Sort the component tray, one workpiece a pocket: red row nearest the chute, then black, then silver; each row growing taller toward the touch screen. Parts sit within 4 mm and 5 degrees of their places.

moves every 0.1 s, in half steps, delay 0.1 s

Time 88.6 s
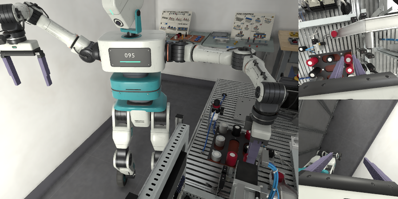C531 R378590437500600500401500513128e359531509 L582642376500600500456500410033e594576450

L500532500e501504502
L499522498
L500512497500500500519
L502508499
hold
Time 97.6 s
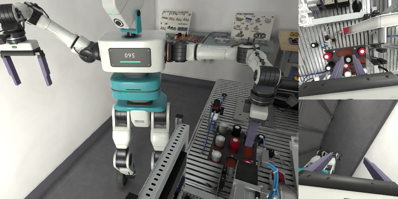C531 R378589437500600500401500513128e359531509 L585635392500600500457500410033e604576464

L431518458
L448520468
L469518480
L486512490
L495504496
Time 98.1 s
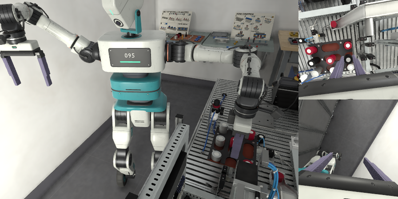C531 R378590437500600500401500513128e359531509 L570639382500600500457500410033e596576452

hold
hold
L500516503
L500532503
L500536500e501504502
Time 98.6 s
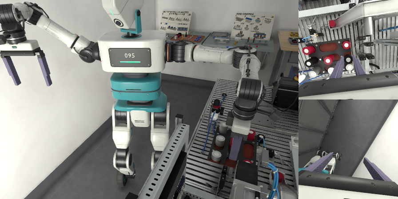C531 R378590437500600500401500513128e359531509 L570641382500600500457500410033e596576452

L500532500
L500522500
L500514500500500500519
L500506500
L500502500
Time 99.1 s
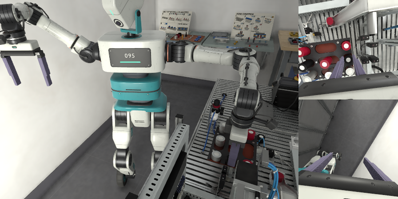C531 R378590437500600500401500513128e359531509 L570648382500600500457500410033e596578452

L501502502
hold
hold
hold
hold
L500478500
